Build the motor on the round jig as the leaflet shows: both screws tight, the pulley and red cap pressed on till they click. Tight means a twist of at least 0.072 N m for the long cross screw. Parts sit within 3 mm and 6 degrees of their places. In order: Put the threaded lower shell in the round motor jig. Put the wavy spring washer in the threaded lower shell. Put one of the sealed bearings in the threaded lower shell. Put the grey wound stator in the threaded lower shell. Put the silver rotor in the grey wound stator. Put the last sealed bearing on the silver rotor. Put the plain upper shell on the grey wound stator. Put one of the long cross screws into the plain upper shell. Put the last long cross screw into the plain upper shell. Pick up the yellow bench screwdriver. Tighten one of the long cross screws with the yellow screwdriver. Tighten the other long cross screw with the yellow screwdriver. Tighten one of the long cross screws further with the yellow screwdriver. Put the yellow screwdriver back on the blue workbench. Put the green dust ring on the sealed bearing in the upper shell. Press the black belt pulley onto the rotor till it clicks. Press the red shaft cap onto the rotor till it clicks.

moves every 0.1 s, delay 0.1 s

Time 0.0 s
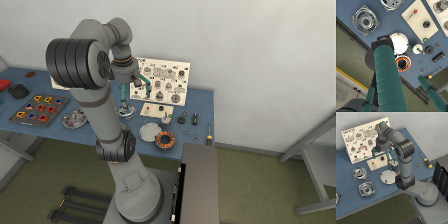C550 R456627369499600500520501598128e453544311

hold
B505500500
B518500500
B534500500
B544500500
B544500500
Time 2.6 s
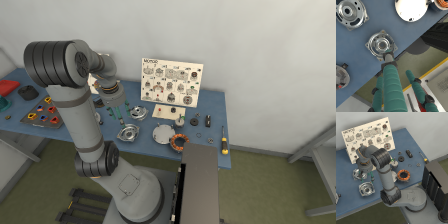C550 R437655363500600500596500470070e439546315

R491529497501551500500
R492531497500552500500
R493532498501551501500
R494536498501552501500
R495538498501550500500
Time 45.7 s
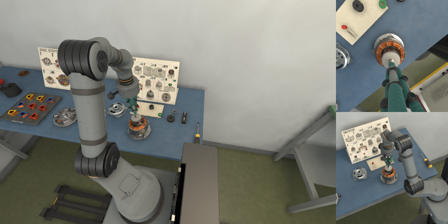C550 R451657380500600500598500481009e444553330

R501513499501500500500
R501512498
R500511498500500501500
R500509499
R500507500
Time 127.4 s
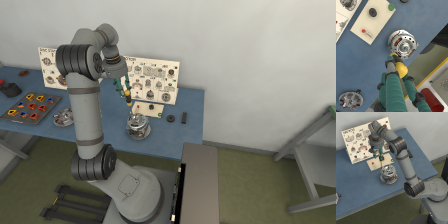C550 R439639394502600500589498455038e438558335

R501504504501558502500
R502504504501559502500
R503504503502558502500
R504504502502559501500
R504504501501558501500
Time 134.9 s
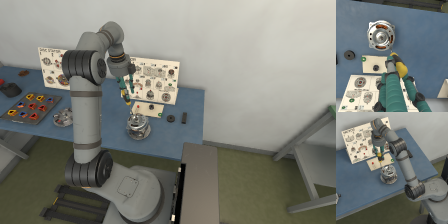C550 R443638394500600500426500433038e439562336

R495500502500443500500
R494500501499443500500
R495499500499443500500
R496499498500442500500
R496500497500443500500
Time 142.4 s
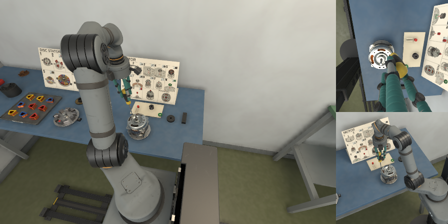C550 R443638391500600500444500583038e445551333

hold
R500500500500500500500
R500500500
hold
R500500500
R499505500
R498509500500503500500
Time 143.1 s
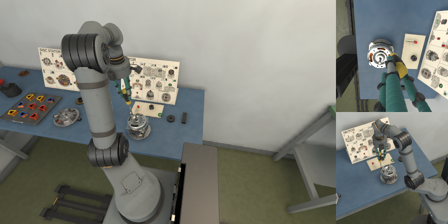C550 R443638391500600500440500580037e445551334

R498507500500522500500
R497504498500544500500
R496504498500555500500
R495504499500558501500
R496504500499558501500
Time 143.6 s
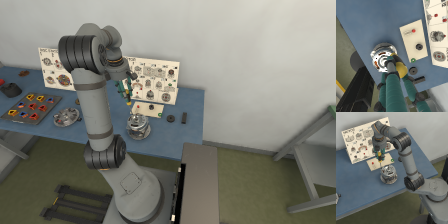C550 R441640391501600501492499600037e443552333

R495504501499559501500
R495504501499559501500
R496504502500559501500
R497504502500558502500
R497504504500558502500
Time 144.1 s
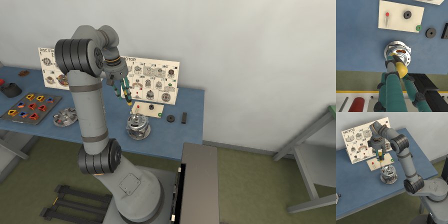C550 R439640392502600501586498551037e440554334

R498504505500559502500
R499504505500558502500
R500504504501558502500
R501504504501558502500
R502504504501558502500
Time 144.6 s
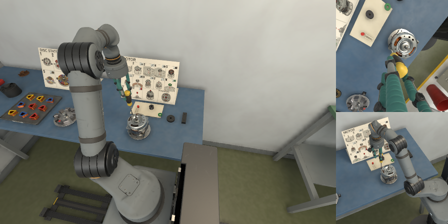C550 R439640394502600500584499446037e438557336

R503504504501558501500
R503505502501558501500
R504505501502559501500
R504505500502558501500
R504505500501558500500e499508497
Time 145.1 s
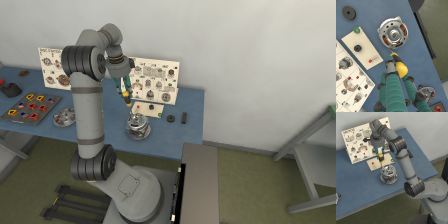C550 R442640395500600500490500400037e439560337

R504505499500558500500
R504504498501556500500
R503500498501537500500
R501495500500511499500
R499494503500480499500
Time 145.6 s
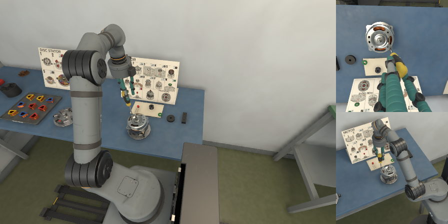C550 R444639394499600500413499451037e439562336

R497497504500455499500
R496499502500445500500
R495499502500443500500
R495499501499442500500
R495500500499442500500
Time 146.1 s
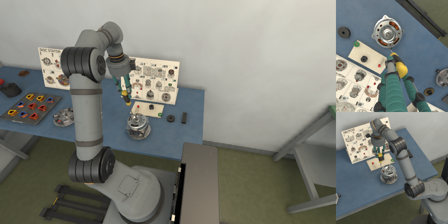C550 R442638395500600500470500404037e439560336

R495500499499443500500
R495500498500442500500
R496500496500442500500
R497500495499443500500
R498499496499442500500
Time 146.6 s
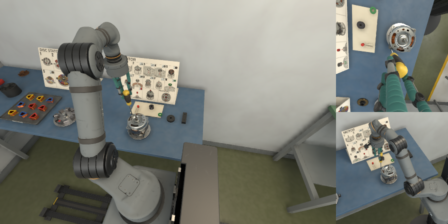C550 R440638394501600501572500431038e439557335

R500500496499442500500
R501500495499443500500
R501499495499443500500
R502499496499443499500
R503500497499442499500
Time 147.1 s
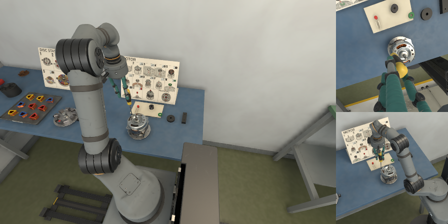C550 R439638392500600501594500533037e441553334

R503500497499442500500e503498499
R504500498499442500500
R505500499500442499500
R505500500500442499500
R504499501499443500500
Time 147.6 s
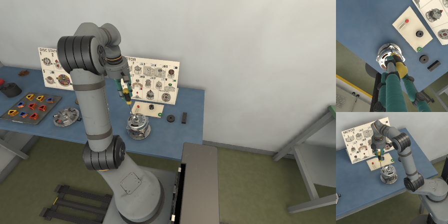C550 R441638390500600500512499599037e443551333

R503500502499446500500
R502500501500465500500
R501500500500487500500
hold
hold
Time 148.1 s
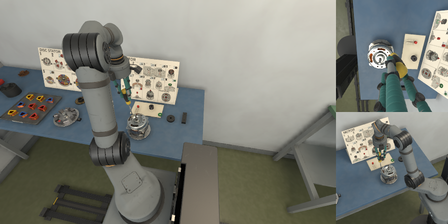C550 R443638391500600500440500580037e446550334

hold
hold
R500504501
R499508502500504500500
R498506500500524500500
R497503498501546500500
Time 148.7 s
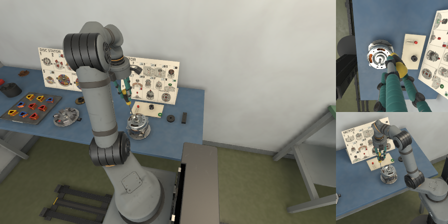C550 R443640391500600500442500582038e446551335

R496503498500556500500
R495503499500558500500
R495503500500558501500
R496503500500558501500
R496503501500558501500
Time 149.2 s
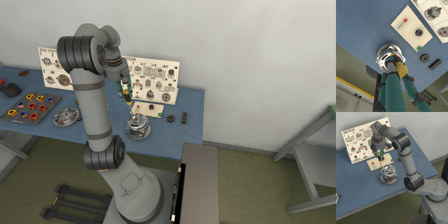C550 R441640391501600501537499593037e442552333

R496503502500558502500
R496503504500559502500
R496503504500558502500
R497503505500558502500
R498503505501558502500
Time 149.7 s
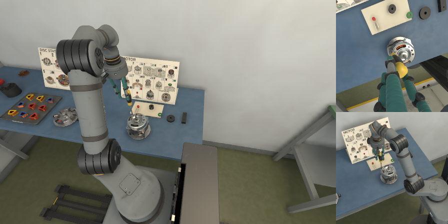C550 R439640393502600500600498508037e439555335

R500503504501558502500
R501503504502558502500
R502503504501558502500
R503503504501558501500
R503504502501558501500
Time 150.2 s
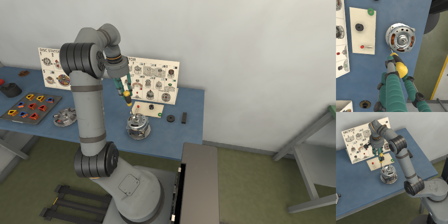C550 R440640395501600499552499414037e439558338

R504504501502558501500
R504504500502558501500
R504504500501558500500e499506496
R503504499501558500500e498507495
R503503498501554500500e499505494
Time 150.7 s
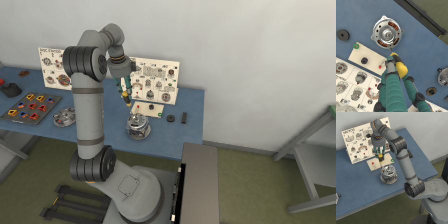C550 R443640395500600499447499415037e439561338

R502498498501534500500
R500494500501508499500
R498494503500477499500
R496497503500454500500
R496499503500445500500
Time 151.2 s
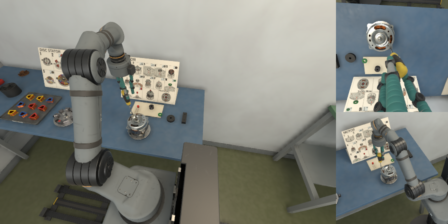C550 R443638394500600500421500439037e439561336

R496500502500443500500
R495500500499442500500
R495500500499442500500
R495500499499443500500
R496499497499443500500
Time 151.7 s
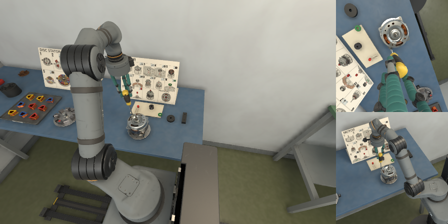C550 R441638395501600500517500401037e439558337

R497499497500443500500
R497500496500443500500
R498500495499442500500
R499499495499442500500
R501500496499443500500
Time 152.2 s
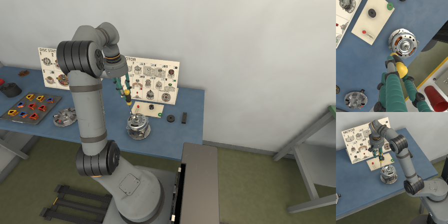C550 R439638393500600501596500471037e440555335

R501500496499442500500
R502500496499442499500
R503499496499442499500
R504500497499443500500
R505500499499443500500
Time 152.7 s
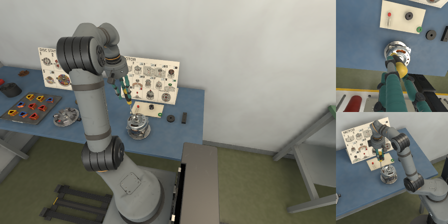C550 R440638391500600500569500572037e442552333

R504500500499443500500e503499500
R504499500500442500500
R503500500500442499500
R503500501500447499500
R503500502500467500500
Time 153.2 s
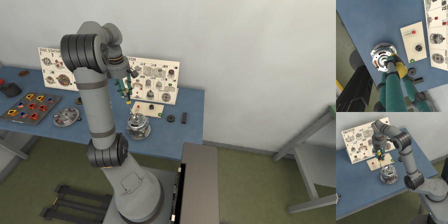C550 R442638391500600500466500594037e445551334

R501500501500488500500
hold
hold
hold
hold
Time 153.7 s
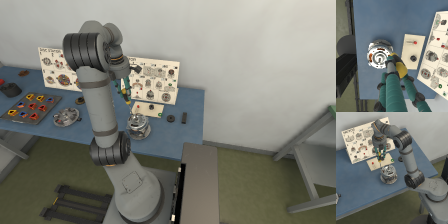C550 R443638391500600500440500580037e446551334

R501500499
hold
R500500499
hold
hold
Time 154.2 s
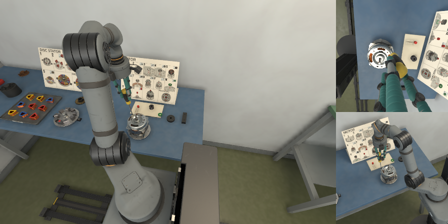C550 R443638391500600500440500580037e446550334

hold
R500504500
R500509499500504500500
R498507499500525500500
R496503498500547501500
R495503499499556501500
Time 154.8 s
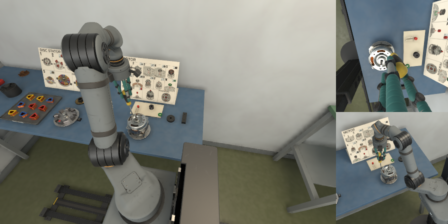C550 R442640391500600501463499593037e445551334

R495503499499558501500
R494503500500558501500
R494503501500558501500
R495503502500558502500
R496503503500558502500
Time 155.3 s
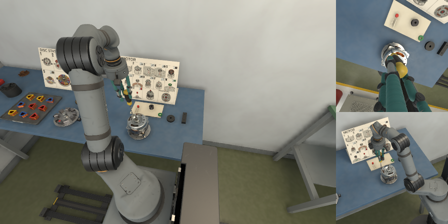C550 R440640391501600501566498575037e441552334

R496503504500557502500
R497503505500558502500
R498503505501559502500
R499503505501558502500
R500504505501558502500
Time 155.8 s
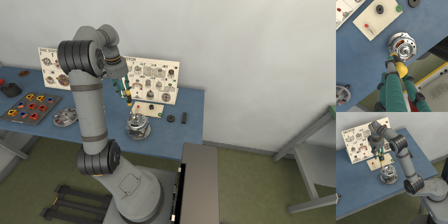C550 R439640394501600500597498474037e439555336

R501504505501557502500
R502504504502558501500
R503504503502558501500
R504504502502558501500
R504504502501558501500
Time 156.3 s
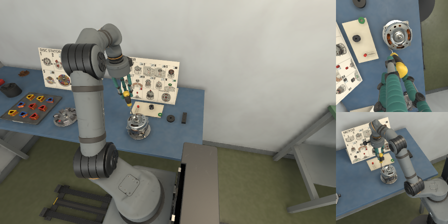C550 R441640395500600499521499402037e439558338

R504504501501558500500
R504504500501558500500
R504504498501559500500
R503504497501554499500
R501504499501533499500
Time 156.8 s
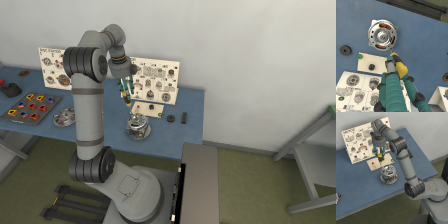C550 R444640395499600500422499437037e440560337

R500504500500512499500
hold
hold
hold
R501498501
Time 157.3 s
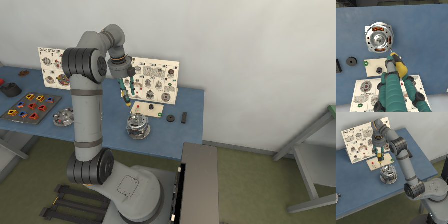C550 R444640394500600500412499453037e440560336

R500491501500496499500
R499481503500477499500
R497476502500457500500
R496480498500449501500
R495485493499446500500
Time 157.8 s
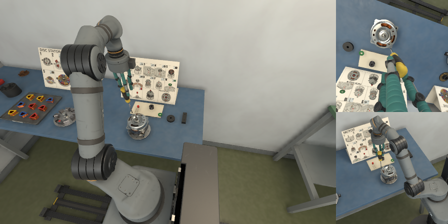C550 R443632395500600500440500420037e440558336

R495491488499446500500
R494495484499446500500
R495496481499447500500
R496496478499447500500
R499496476499447500500
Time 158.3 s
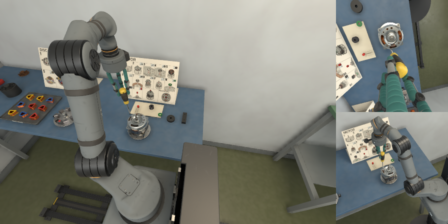C550 R440628386500600500538500408037e440552329

R501497476499446500500
R505498477499447500500e500493480
R509499478499447499500e501494481
R513499480499447499500
R517500482498446499500
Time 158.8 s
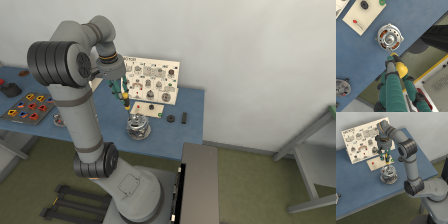C550 R442627374500600501599500485037e440547316

R521502485498446499500
R522503487499446499500
R522503489499446499500
R522502491499446499500
R520502493498447499500
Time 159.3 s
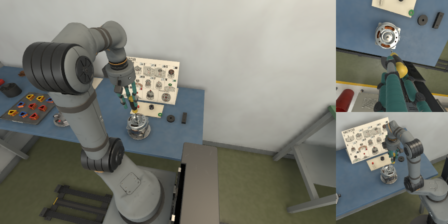C550 R453628366500600501564499577037e445544309

R517503496499446499500
R512510498499446499500
R507515499499450500500
R502511500500469500500
hold
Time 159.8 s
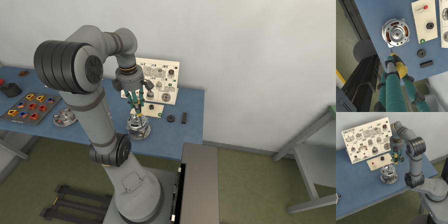C550 R460633364500600500473500596037e449544309

hold
R500499499500500500500
hold
hold
hold
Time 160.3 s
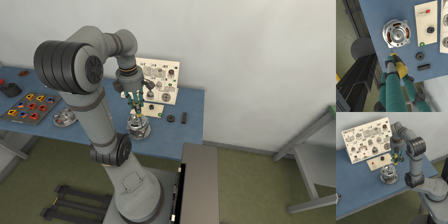C550 R460633364500600500469500595037e449544308

hold
R500500500
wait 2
R499506501500486500500
R498511502500473500500
R499510502500480500500
R500508501
